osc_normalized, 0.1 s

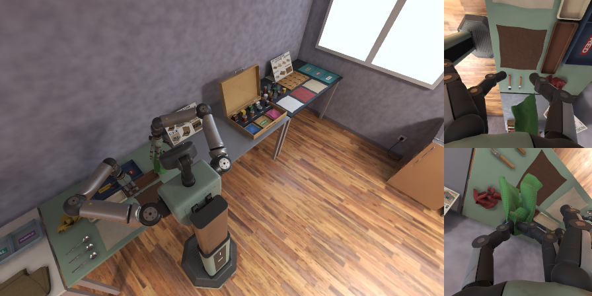R 547 -39 482, 16 14 -98, -65 76 0, 0, tips 0 -12 144, 23 77 145, 0 4 142, -23 78 145. L 498 237 352, 0 -14 -99, 100 0 0, 40, tips 0 30 145, 23 -103 129, 0 -28 147, -23 -102 129. Base. Camera -486 234 1618, 49 -42 -76, -66 -75 -1

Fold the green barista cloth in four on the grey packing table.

[-0.003, 0.000, 0.001, 0.000, 0.000, 0.000, 1.00, 0.000, 0.000, 0.000, 0.000, 0.000, 0.000, 0.000, 0.000, 0.000, 0.000, 0.000, 0.000, -0.002, 0.000, 0.001, 0.000, 0.000, 0.000, 0.36, 0.000, 0.000, 0.000, 0.000, 0.000, 0.000, 0.000, 0.000, 0.000, 0.000, 0.000, 0.000, -0.001, -0.208, -0.001]
